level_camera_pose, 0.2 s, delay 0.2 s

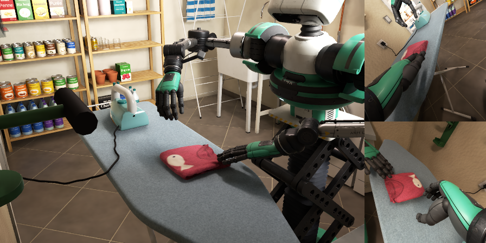R -23 393 1020, 17 98 -14, -35 -7 -93, 52, tips 15 13 125, 21 81 125, 4 81 125, -12 81 122, -28 83 110. L 196 517 838, -17 98 11, 87 20 -46, 30, tips 56 -104 74, 27 -144 97, 4 -154 102, -18 -144 97, -39 -123 86. Base. Camera 1388, -1 38 92, 100 2 0
R494598505517598486465493407052t500500500i500500500m500500500r500500500l500500500 L549629459483598511587520454030t500500500i500500500m500500500r500500500l500500500 B500500500

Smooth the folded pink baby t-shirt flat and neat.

R494598505517598486465493407053l501499500 L549635460483598511587520454029i501500500m500501500r500500501l499498498
